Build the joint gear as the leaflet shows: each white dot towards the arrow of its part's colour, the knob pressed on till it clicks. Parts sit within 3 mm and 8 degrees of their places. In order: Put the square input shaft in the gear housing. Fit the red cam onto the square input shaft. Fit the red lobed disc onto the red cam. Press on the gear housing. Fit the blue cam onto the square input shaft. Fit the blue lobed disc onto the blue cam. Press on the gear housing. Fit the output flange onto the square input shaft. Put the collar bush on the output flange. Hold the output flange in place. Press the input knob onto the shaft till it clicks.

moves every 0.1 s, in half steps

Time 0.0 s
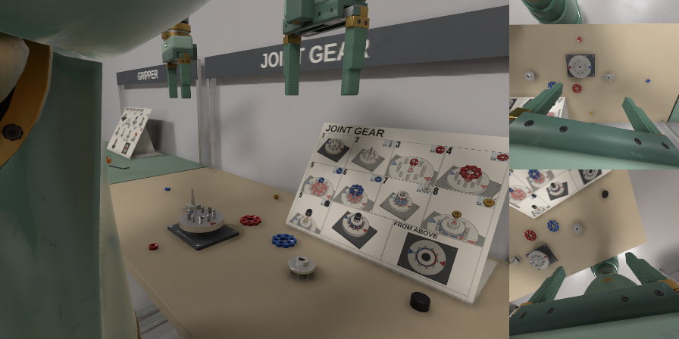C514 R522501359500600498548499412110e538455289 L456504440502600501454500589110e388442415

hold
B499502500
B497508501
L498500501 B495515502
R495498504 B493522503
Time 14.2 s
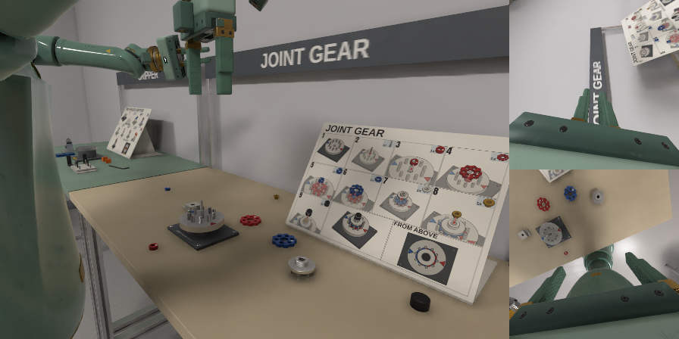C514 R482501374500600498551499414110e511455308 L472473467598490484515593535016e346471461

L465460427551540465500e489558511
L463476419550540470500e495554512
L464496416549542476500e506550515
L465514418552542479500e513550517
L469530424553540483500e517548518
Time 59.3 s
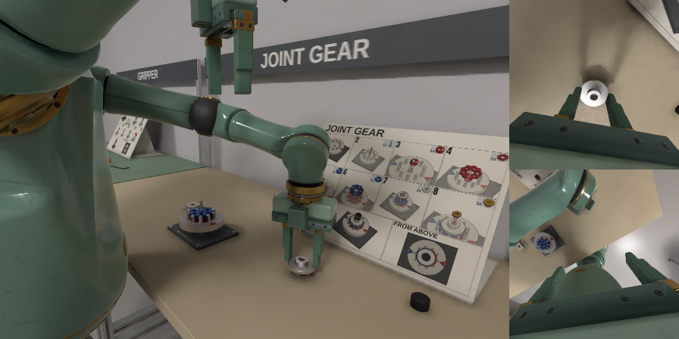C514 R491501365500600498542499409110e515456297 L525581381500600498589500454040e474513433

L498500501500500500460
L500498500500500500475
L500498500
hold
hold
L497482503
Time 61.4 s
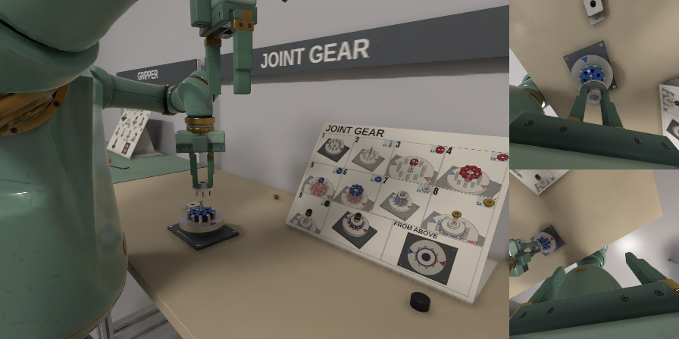C514 R490501365500600498542499409110e515456297 L471557426501600498599500513025e435505489

L486542510
L496528501
L498514499
hold
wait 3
L500500500
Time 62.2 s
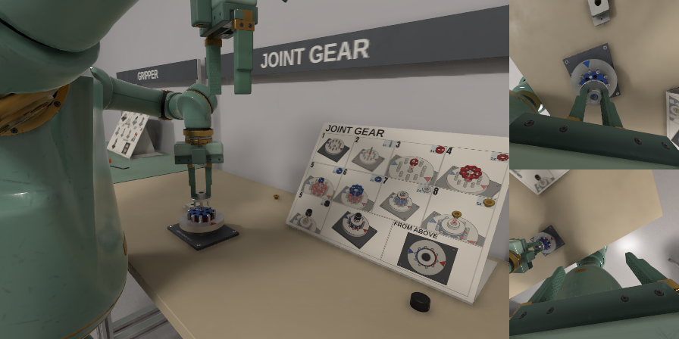C514 R491501365500600498542498409110e515456297 L470562426500600498599500515025e433508490

L499502498
L498506499500498500500
L498508499
L498510501
L500510500
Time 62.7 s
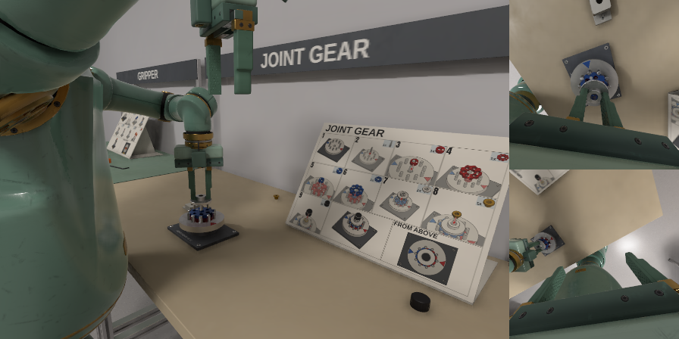C514 R490501365500600498542498409110e515456297 L470564426500600498599500516025e433510489

L500508500
L500508500
L498510501
L498510501
L499510498
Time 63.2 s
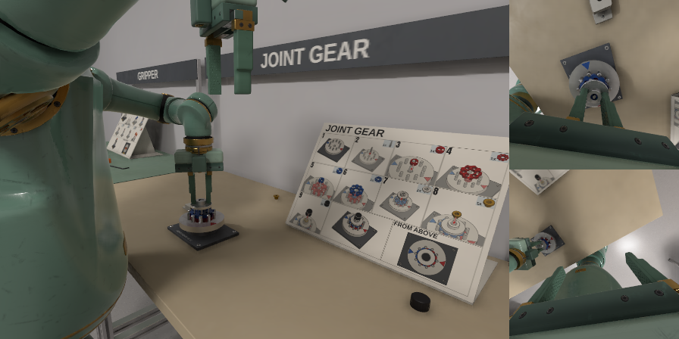C514 R490501365500600498542498409110e515456297 L470567426500600498599500516025e432511489

L499508498
L500508500
L498508501
L498510501
L499510498
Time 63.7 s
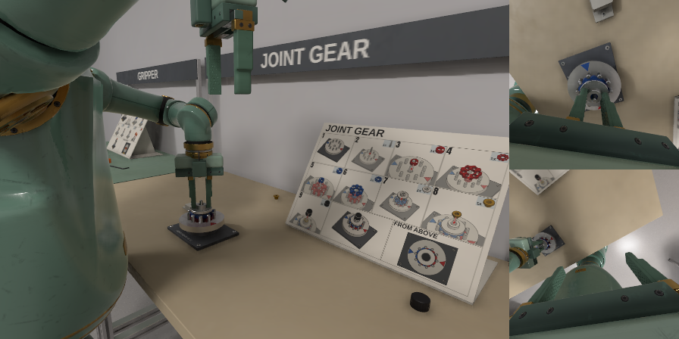C514 R490501365500600498542498409110e515456297 L470570426500600498599500516025e432513489

L499508498
hold
hold
L500500500500500500514
L500500500500500500507
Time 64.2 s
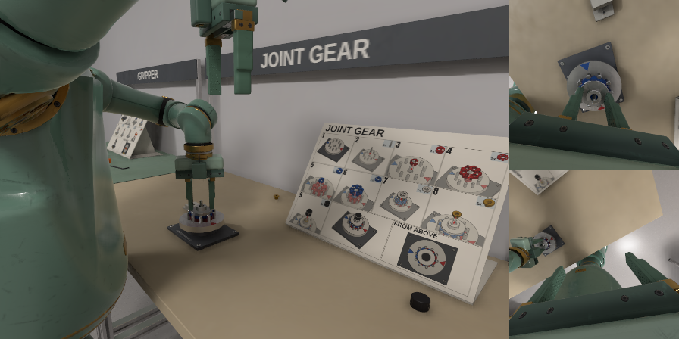C514 R491501365500600498542498409110e515456297 L470571426500600498599500516039e432513489

L498496501
L498482501
L501464502
L504442505
L513428517500500500504
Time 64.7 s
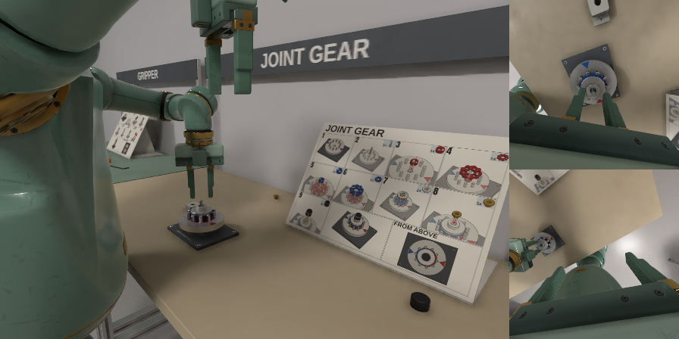C514 R491501365500600498542498409110e515456297 L470561427501600498599500516034e432509490

L535440542
L556460568
L569484583
L574502589
L575516591
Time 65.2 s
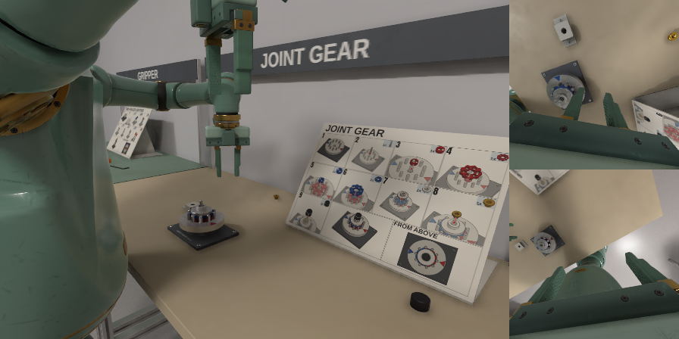C514 R490501365500600498542498409110e515456297 L485555445500600497599501516036e429502492

L573524590
L573530590
L573536590
L574540587
L573546586
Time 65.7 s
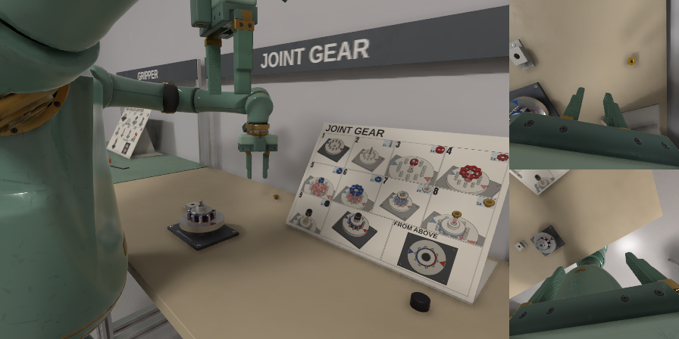C514 R490501365500600498542498409110e515456297 L507564471500600497599501516036e435503489

L570550582
L565554577
L551552563
L535546544
L520536526
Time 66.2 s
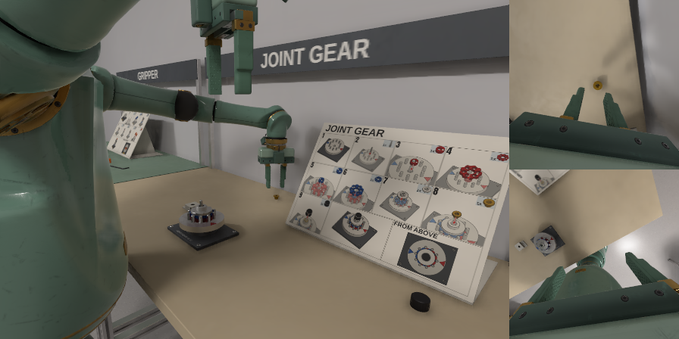C514 R491501365500600498542498409110e515456297 L521577488500600497599501516036e448509480

L510526512
L503516503
hold
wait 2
L500500500
hold
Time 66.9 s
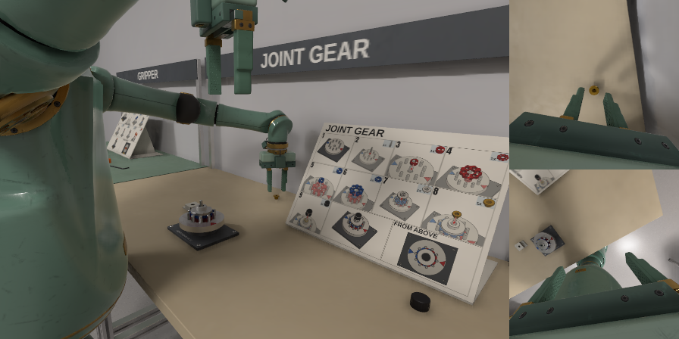C514 R491501365500600498542498409110e515456297 L522580489500600498599500516036e450510477

hold
hold
L500506500
L500514500
L500518500
L498518501
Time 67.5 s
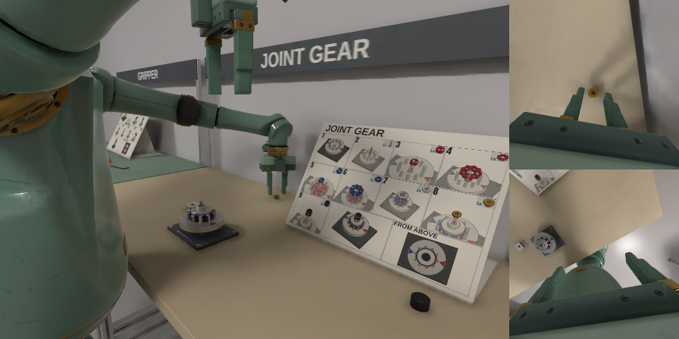C514 R491501365500600498542498409110e515456297 L522583489500600498599500516036e451512476

L498514501
L498508501
L500504500
hold
hold
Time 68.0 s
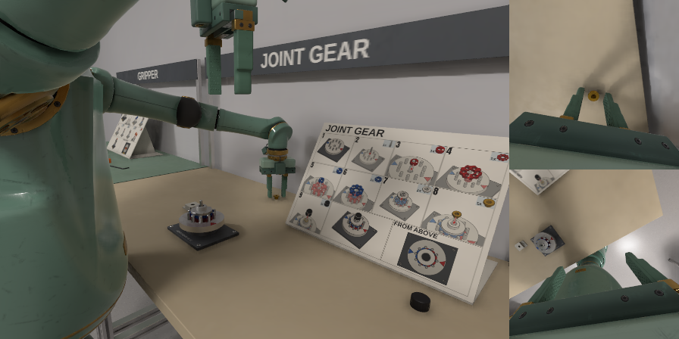C514 R491501365500600498542498409110e515456297 L522585489500600498599500516036e451513476

L500498500502500499464
hold
hold
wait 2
L498498499
hold
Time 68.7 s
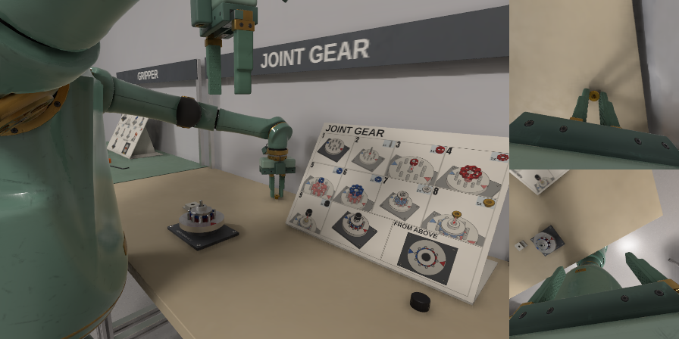C514 R491501365500600498542498409110e515456297 L522585489501600499599500516019e451513476

hold
hold
L497482497
L493462491
L479438475
L458426452
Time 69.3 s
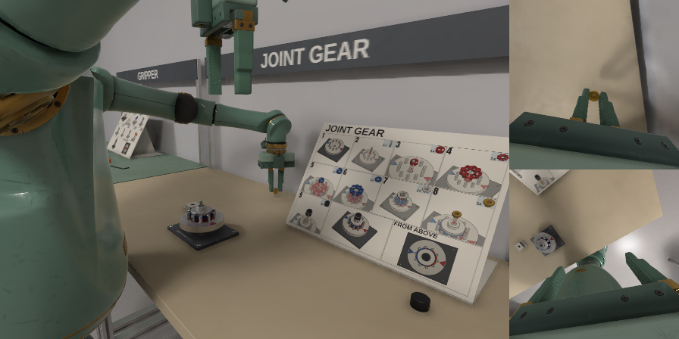C514 R491501365500600498542499409110e515456297 L520577486501600499599499516019e447509480

L442428433
L433440421
L428454414
L425464409
L423472407
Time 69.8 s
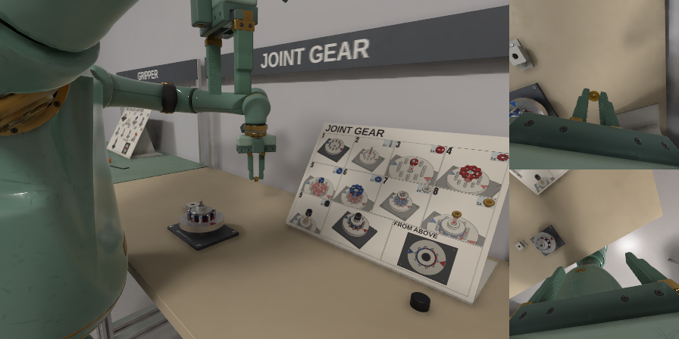C514 R491501365500600498542499409110e515456297 L502563465502600499599499516019e433503490

L420476406
L420484406
L420490406
L423494407
L427498410
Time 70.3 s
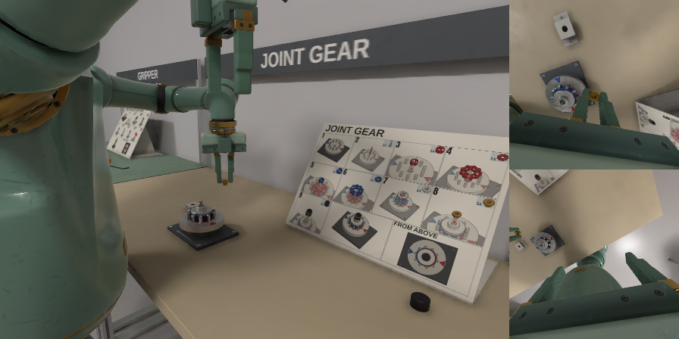C514 R490501365500600498542499409110e515456297 L481558441501600499599499516019e429504492

L437506424
L451512441
L468516461
L483516478
L493510489
